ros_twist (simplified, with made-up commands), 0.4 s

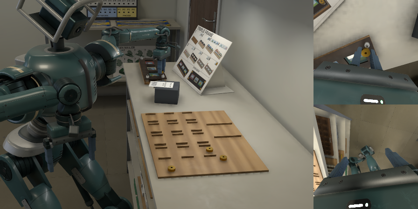R 320 -273 939, 0 0 -100, -44 -90 0, 110. L 8 759 871, 0 0 -100, 3 -100 0, 25. Base. Camera 991 -958 1513, -47 79 -39, 86 51 3

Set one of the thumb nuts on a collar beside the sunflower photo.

right_twist: {linear: {x: 0.000, y: 0.000, z: 0.000}, angular: {x: 0.00, y: 0.00, z: 0.00}}
right_gripper: {position: 0.110}
left_twist: {linear: {x: 0.017, y: -0.001, z: -0.004}, angular: {x: 0.00, y: 0.00, z: 0.00}}
left_gripper: {position: 0.015}
cmd_vel: {linear: {x: 0.000, y: 0.000}, angular: {z: 0.000}}
